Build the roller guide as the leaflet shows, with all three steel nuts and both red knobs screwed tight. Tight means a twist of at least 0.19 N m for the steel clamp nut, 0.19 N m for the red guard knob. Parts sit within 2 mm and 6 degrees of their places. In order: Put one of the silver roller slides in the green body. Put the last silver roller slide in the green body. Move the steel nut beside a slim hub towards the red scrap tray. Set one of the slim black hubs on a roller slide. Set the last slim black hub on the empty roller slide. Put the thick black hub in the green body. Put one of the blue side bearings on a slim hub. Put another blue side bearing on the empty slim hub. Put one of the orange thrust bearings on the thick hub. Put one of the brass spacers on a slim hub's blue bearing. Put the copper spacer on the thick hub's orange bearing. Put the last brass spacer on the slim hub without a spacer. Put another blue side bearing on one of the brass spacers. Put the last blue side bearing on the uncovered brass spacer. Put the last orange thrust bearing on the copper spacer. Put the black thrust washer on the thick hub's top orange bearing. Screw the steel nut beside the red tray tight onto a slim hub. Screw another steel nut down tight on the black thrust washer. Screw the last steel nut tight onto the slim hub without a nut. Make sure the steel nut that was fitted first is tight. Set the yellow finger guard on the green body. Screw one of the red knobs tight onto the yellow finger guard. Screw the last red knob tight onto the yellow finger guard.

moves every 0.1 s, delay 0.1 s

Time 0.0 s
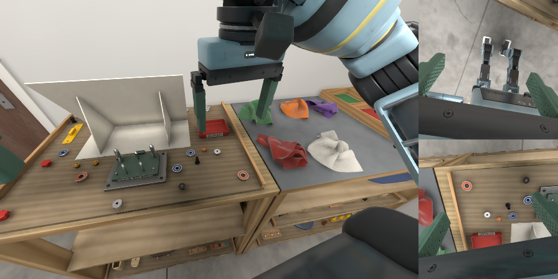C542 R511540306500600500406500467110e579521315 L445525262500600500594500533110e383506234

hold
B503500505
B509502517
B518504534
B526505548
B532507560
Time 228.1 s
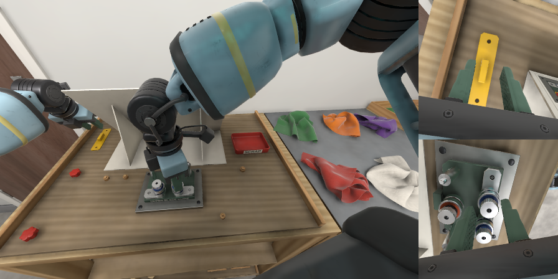C542 R479584303500600500551500414034e549497303 L388589368493587549599500513034e400545264

R500501501500445501500
R500501500500443500500
R500501499500442500500
R500501500500443500500
R500502501500444500500e503513507
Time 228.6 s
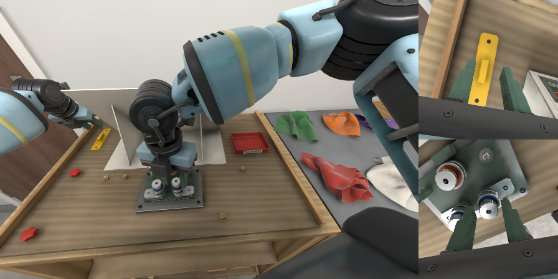C542 R479585302500600500600500501034e553508310 L388588368493587549599500513034e400545264

R500502500500443500500
R500501499500442500500
R500501500500442501500
R500500501500443501500e503511505
R500500500500443500500
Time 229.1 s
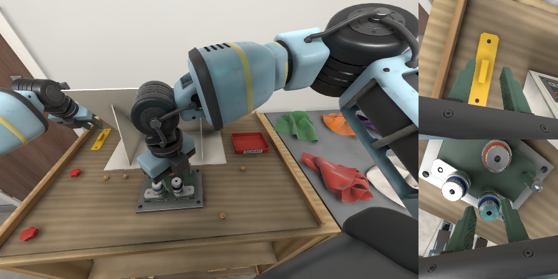C542 R479585303500600500547501589034e554515313 L388588368493587549599500513034e400545264

R499500500500443500500
R500501500500442500500e501512504
R500500500500442500500
R500500500500443500500
R500500500500443500500e500507502
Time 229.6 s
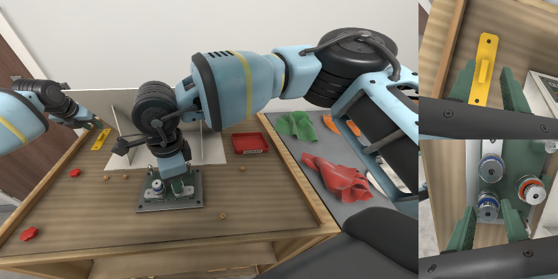C542 R479585302500600500443500582034e554521315 L388589368493587549599500513034e400545264

R500500500500443500500
R500500500500443500500
R501500500500442500500
R501500500500443500500e502507502
R500500500500443500500
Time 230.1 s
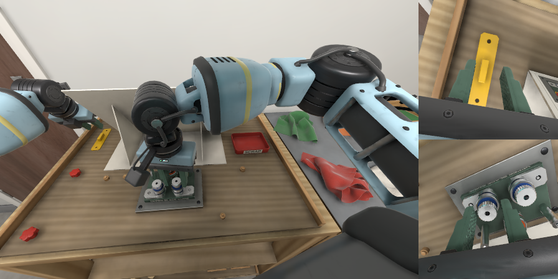C542 R479585303500600500401500488034e555526317 L388589368493587549599500513034e400545264

R499500500500443500500
R499500500500443500500e500505501
R500500500500444500500
R500500499500448500500
R500500500500467500500
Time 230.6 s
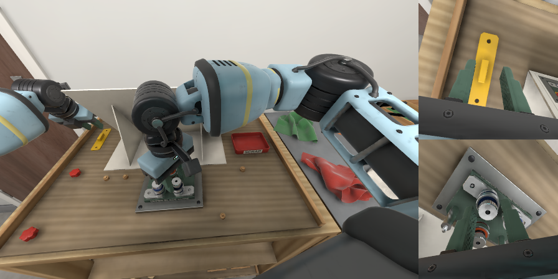C542 R479585303500600500462500407034e555530317 L388589368493587549599500513034e400545264

R500500500500488500500
R500500500
hold
R500500500500500500466
hold
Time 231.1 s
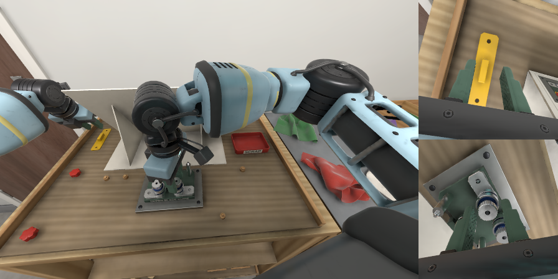C542 R479585302500600500481500402032e555530318 L388589368493587549599500513034e400545264

hold
hold
R500500500500504500500
R500500500500524500500
R500500500500545500500e500492498
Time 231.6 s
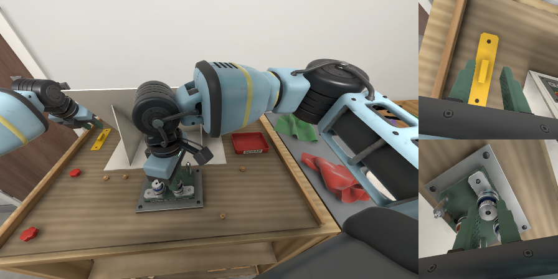C542 R479585303500600500466500406023e555530318 L388589368493587549599500513034e400545264

R500500500500555500500
R500500499500557500500
R500500499500557500500
R500500499500557500500e500491498
R500500499500556500500
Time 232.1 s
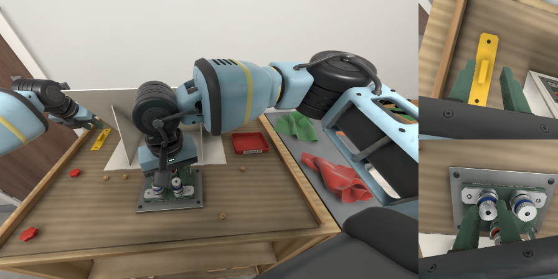C542 R479585303500600500401500483023e555526317 L388589367493587549599500513034e400545264

R499501499500556500500
R499501499500556500500e498489497
R499501499500557500500
R499501499500557500500
R499501499499557500500
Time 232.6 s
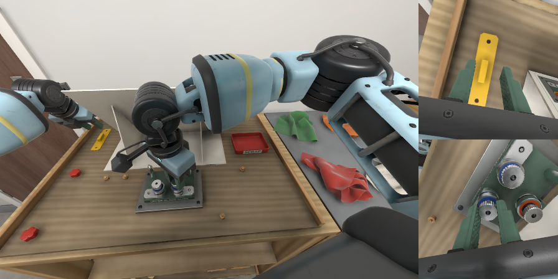C542 R479586303500600500438500579023e554521315 L388589368493587549599500513034e400545264

R499501499499557501500e498489496
R499501499500557500500
R499501499500557500500
R499501500500557500500
R499501500500557500500e497488495
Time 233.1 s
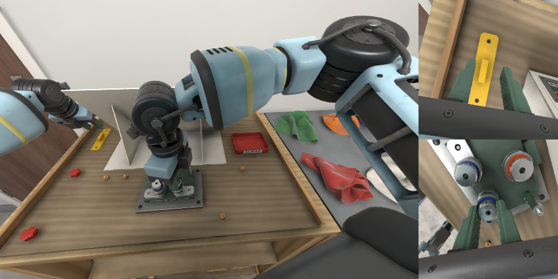C542 R479585302500600500540500592023e554515313 L388588368493587549599500513034e400545264

R499502500500557501500
R499501500500557500500
R499501500500557500500e496486493
R499501500500556500500
R499501500500556500500
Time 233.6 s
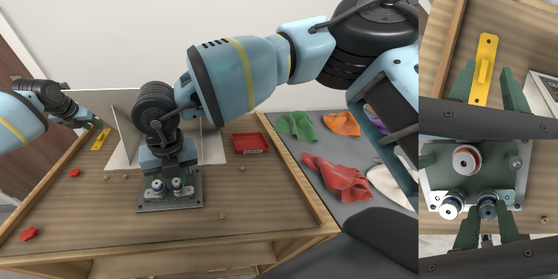C542 R479585302500600500600500508023e552508310 L388588368493587549599500513034e400545264

R499501500500556500500e495484491
R499501500500557500500
R499501500500557500500
R500501500500553500500
R500501500500534500500
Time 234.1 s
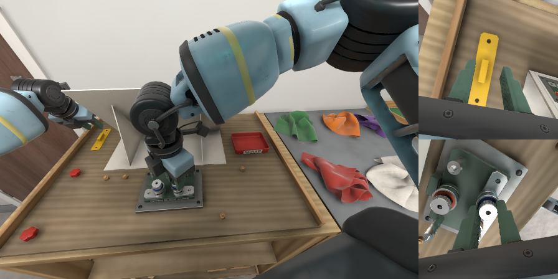C542 R479585303500600500557500418023e550499305 L388589368493587549599500513034e400545264

hold
hold
R500501500500500500500
hold
R500501500500499500515
